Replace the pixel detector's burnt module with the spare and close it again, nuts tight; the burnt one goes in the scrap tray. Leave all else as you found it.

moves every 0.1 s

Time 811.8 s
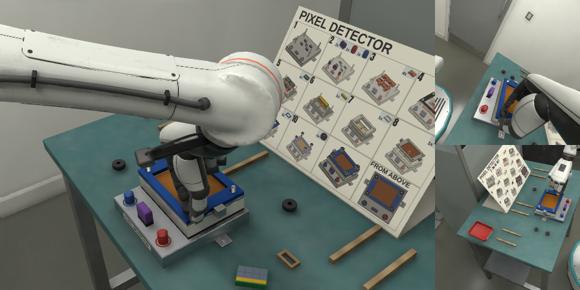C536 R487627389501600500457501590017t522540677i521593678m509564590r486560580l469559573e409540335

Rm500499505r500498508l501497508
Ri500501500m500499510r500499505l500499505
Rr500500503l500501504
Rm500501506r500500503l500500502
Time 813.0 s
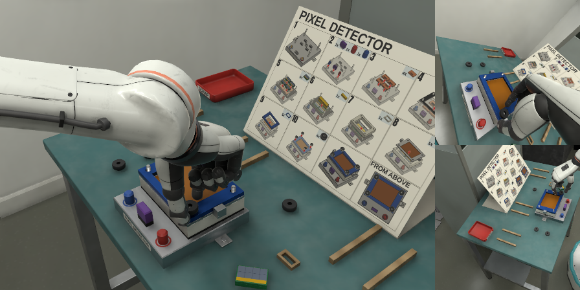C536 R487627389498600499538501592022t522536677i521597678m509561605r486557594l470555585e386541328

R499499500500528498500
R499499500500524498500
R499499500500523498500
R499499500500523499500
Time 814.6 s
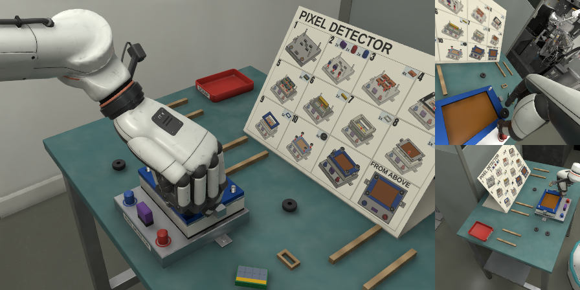C536 R487627389500600502590500456022t522536677i521597678m509561605r486557594l470555585e388542318

R501501501498547501500
R501501500498547502500
R500501500499545502500
R500501500499537501500
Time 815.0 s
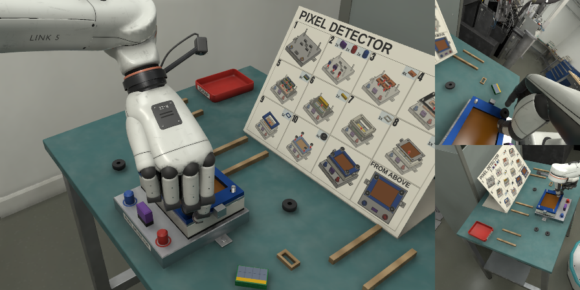C536 R488627389501600502542501409022t522536677i521597678m509561605r486557594l470555585e403540336

R500501500499525501500
R500501499499512502500
hold
hold
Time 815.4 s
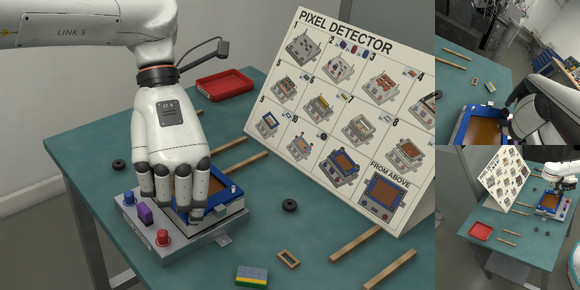C536 R488627389500600501526501404022t522536677i521597678m509561605r486557594l470555585e409541342

R500499500500500500500t500505500i500495500
Rt500506500i500494500
Rt500506500i500494500
Rt499505500i500494500
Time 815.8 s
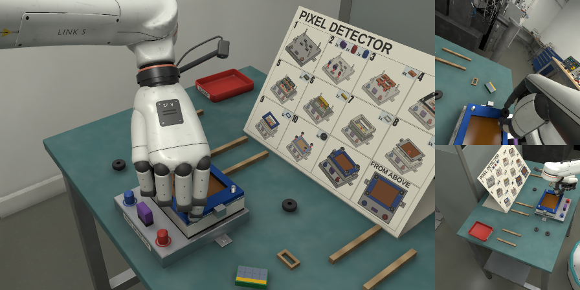C536 R488627389500600500526501403013t522542677i522591678m509562605r486557594l470555585e409541342

Rt499505500i500494500
Rt500505500i500498500
Rt500502499
Rt501504498i501493498m500500499r500500499l501500499
Rt501507498i502489497m500500496r500501496l501501497
Rt501510497i502486496m500499495r500500496l501501496
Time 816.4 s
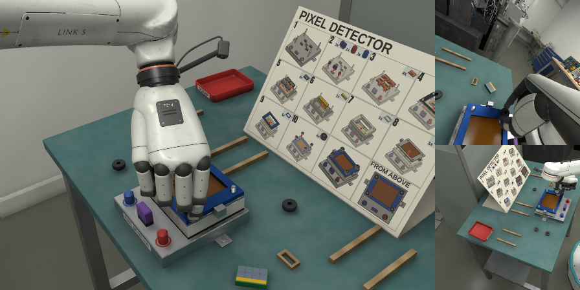C536 R488627389500600500526500403008t521546676i522589679m509562604r486557592l470556583e409541342

R500499500500498500500m500500495r500500496l501501496
R500499500500492500500m500500495r500500496l501501496
R500499500500485500500i502488497m500500496r500500496
R500499500500477500500m500500496r500501496l500500497
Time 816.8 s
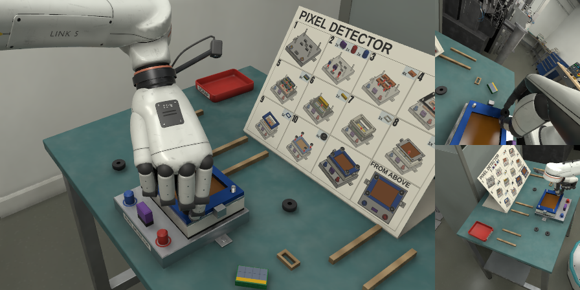C536 R488627389499600500538500407008t521546676i522588678m509562597r486557587l471557578e407540340

R500499500501471500500m500500496r500501496l500500497
R500498499501469499500m500500496r499501496l500501497
R500498499501469499500m500500496r499501496l500501497
R499499500501470499500
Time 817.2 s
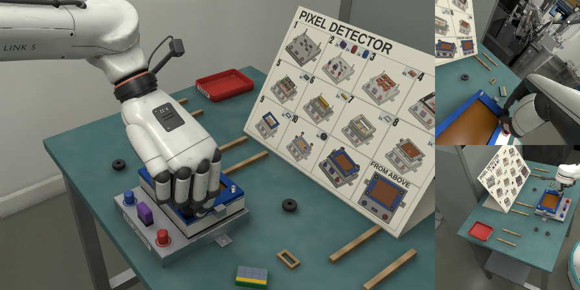C536 R488627389499600500575501434008t521545676i522587678m510562592r486558582l470558574e397540328

R499498500501470499500m500501497r500502498l500501498
R500498499501469499500
R500499499501470499500
R499498500501470499500m500501499r499502499
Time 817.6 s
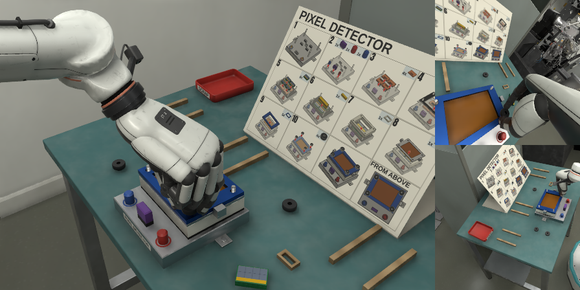C536 R487627389499600499597501475009t521545676i522587678m510563589r486560580l469559572e387542317

R500499500501470500500
R500499499501471500500
R499499499501473500500
R499499499501475500500
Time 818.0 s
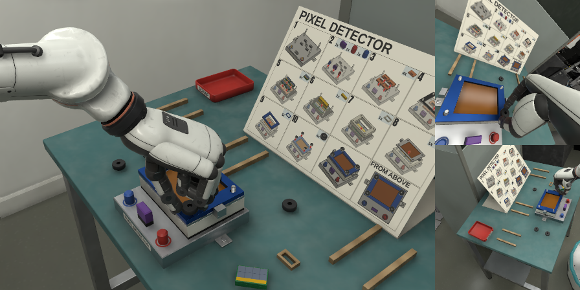C536 R487627389499600498599501515009t521545676i522587679m510564589r485561579l469559572e378545313

R500499499502477500500
R500499499502479500500
R500499499501480500500
R500499499501480500500
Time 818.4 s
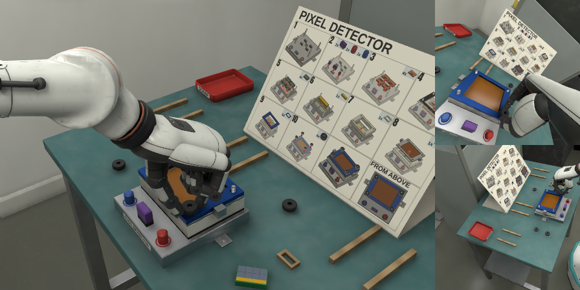C536 R487627389500600498585501552009t522545676i522587679m510564589r485561579l469559572e373545317

R500499499501479501500
R500499499501478501500
R500499499501477501500
R500499500501476501500
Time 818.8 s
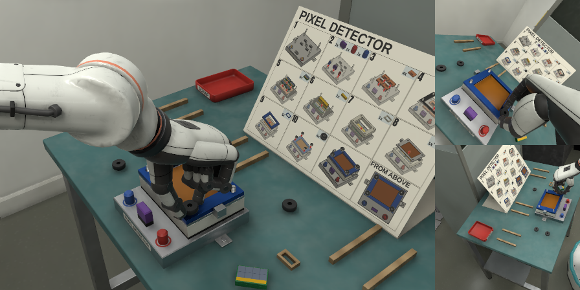C536 R487627389501600499563501577009t522545676i522587679m510564589r485561579l469559572e375544322

R501499500501475501500
R501499500501473502500
R500499499501472502500
R500499499500470502500
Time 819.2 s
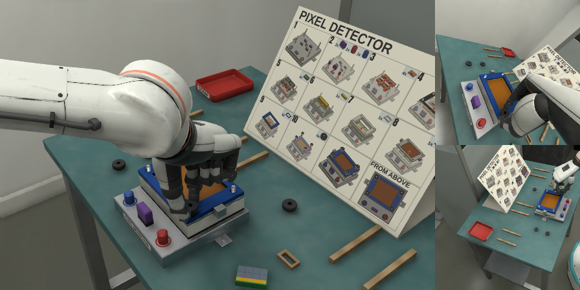C536 R487627389501600499533501595009t523545676i522587679m510564589r485561579l469559572e385541328

R500499500500469502500
R500499500500469502500
R500500500500469502500
R501500500500471502500
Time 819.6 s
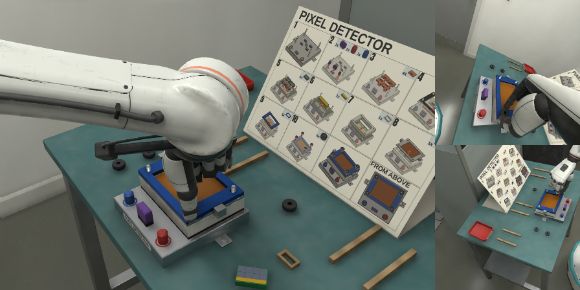C536 R487627389502600499486501599009t523545676i522587679m510564589r485561579l469559572e400540332

R501500500500478502500
R501500500499486502500
R501500500499493502500
hold
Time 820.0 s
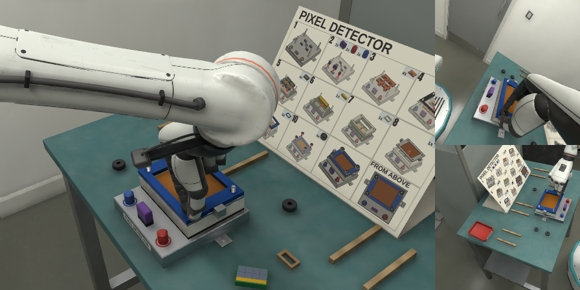C536 R487627389502600500457501590009t523545676i522587679m510564589r485561579l469559572e408540334

Rt497510498
hold
R500500500500500500500
hold
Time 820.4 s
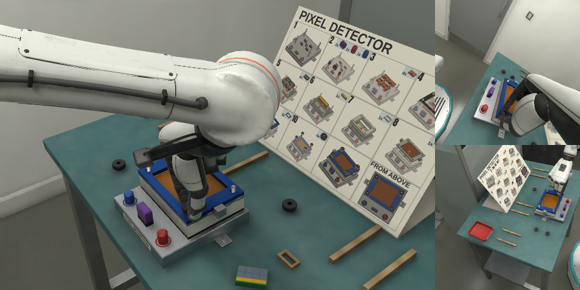C536 R487627389502600500457501590009t523545677i522587679m510564589r485561579l469559572e408540334

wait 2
Rt499507498i501492498
Rt499502499i500498499
Rt500499500i500501500
Rt500499500i500501500
Rt500498500i500502500
